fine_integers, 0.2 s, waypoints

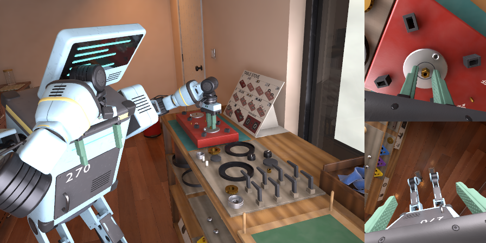R 292 -65 1150, 0 0 -100, 0 -100 0, 110. L 209 637 973, 0 0 -100, -93 36 1, 26. Base. Camera 929 -491 1479, -59 74 -33, 79 60 -8
29161,-6547,115040,-31415,-3,-11,11000,20864,63718,97302,17806,-25853,-70,2572,0,0,0

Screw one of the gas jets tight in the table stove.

29160,-6548,115040,-31415,-3,-10,11000,20815,63704,97302,21124,-23213,-64,2572,1,-1,1
